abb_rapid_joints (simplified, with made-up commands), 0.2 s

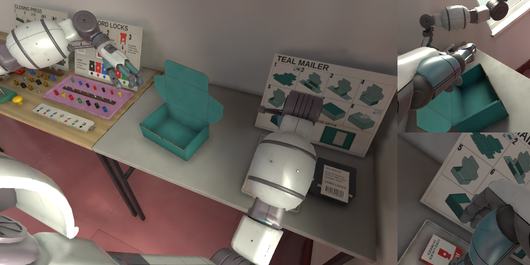R joints 37 26 4 97 27 -81 -2, 742 -429 908, 1 -1 -100, 100 2 1, 68, tips 21 14 153, 30 102 155, 6 103 154. L joints 69 48 -53 91 114 -76 -70, 655 163 997, -5 -26 -96, 18 95 -27, 0, tips 84 -118 98, 33 -101 130, 6 -105 137. Torso joints 523. Base. Camera 109 -414 1548, 59 30 -74, 42 -90 -3
T_ROB_R: MoveAbsJ [37.0,26.4,4.5,97.1,27.0,-81.2,-2.1], v10, fine, tool0;
T_ROB_R: g_MoveTo 68.3;
T_ROB_R: Set_thumb [21.4,13.8,153.5];
T_ROB_R: Set_index [30.0,102.4,154.8];
T_ROB_R: Set_middle [6.2,102.7,154.2];
T_ROB_L: MoveAbsJ [69.0,47.6,-53.2,91.2,114.3,-76.2,-69.6], v10, fine, tool0;
T_ROB_L: g_MoveTo 0.0;
T_ROB_L: Set_thumb [83.6,-117.7,98.4];
T_ROB_L: Set_index [32.7,-100.6,129.7];
T_ROB_L: Set_middle [6.5,-105.2,137.4];
Set_torso [522.6];
Set_base [0.0,0.0,0.0];

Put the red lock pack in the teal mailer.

T_ROB_R: MoveAbsJ [36.4,26.5,4.7,97.6,27.0,-81.2,-2.0], v20, fine, tool0;
T_ROB_R: g_MoveTo 68.2;
T_ROB_R: Set_thumb [21.4,13.6,153.5];
T_ROB_R: Set_index [30.0,102.5,154.8];
T_ROB_R: Set_middle [6.2,102.8,154.2];
T_ROB_L: MoveAbsJ [69.1,47.5,-53.2,91.1,114.3,-76.3,-69.6], v10, fine, tool0;
T_ROB_L: Set_thumb [83.1,-117.0,98.4];
T_ROB_L: Set_index [33.1,-100.1,129.1];
T_ROB_L: Set_middle [6.4,-105.8,137.9];
Set_base [-0.1,0.0,0.0];
